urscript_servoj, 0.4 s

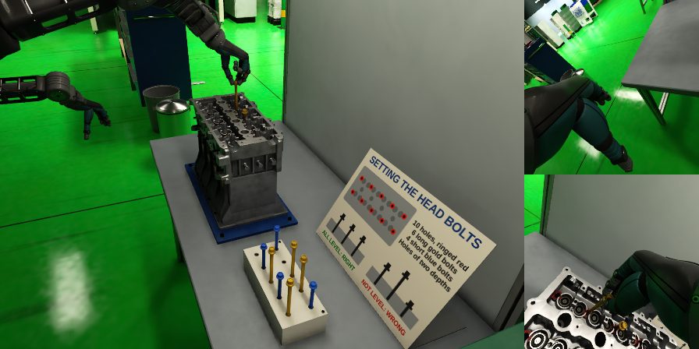R joints -64 134 35 72 79 -52 83, 669 -512 373, 1 -1 -100, 64 -77 1, 4, tips 15 36 125, 24 54 126, 7 56 126, -10 43 55. L joints 40 12 -64 80 8 -70 62, 576 -4 163, 0 0 -100, -100 0 0, 96, tips 15 12 123, 21 -106 124, 4 -106 125, -13 -107 122. Torso joints 449. Camera -445 -968 782, 80 26 -54, 31 -95 0
servoj([-1.1136, 2.3396, 0.6072, 1.2563, 1.3709, -0.9022, 1.4565]) # right
rq_move(244) # right
set_thumb([0.015, 0.036, 0.125]) # right
set_index([0.024, 0.054, 0.126]) # right
set_middle([0.007, 0.056, 0.126]) # right
set_ring([-0.010, 0.043, 0.055]) # right
servoj([0.6966, 0.2145, -1.1205, 1.3898, 0.1476, -1.2221, 1.0762]) # left
rq_move(0) # left
set_thumb([0.015, 0.012, 0.123]) # left
set_index([0.021, -0.106, 0.124]) # left
set_middle([0.004, -0.106, 0.125]) # left
set_ring([-0.013, -0.107, 0.122]) # left
set_torso([0.449])

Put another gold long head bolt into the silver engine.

servoj([-1.1616, 2.3605, 0.5826, 1.2371, 1.3603, -0.8506, 1.4987]) # right
rq_move(255) # right
set_thumb([0.017, 0.050, 0.120]) # right
set_index([0.022, 0.046, 0.123]) # right
set_middle([0.005, 0.045, 0.119]) # right
servoj([0.6962, 0.2138, -1.1208, 1.3877, 0.1471, -1.2200, 1.0765]) # left
